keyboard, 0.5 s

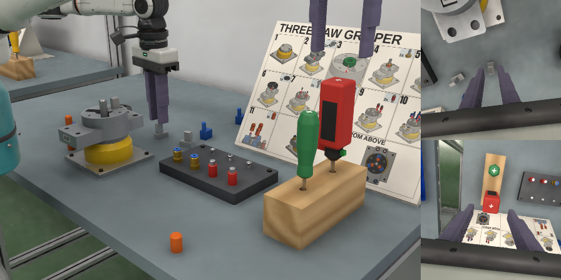R 193 135 712, 0 100 0, -70 0 71, 70. L -133 358 1067, 0 100 0, -62 0 79, 27. Base. Camera 414, -1 37 93, 100 3 0

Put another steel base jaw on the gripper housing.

L> a1 f21
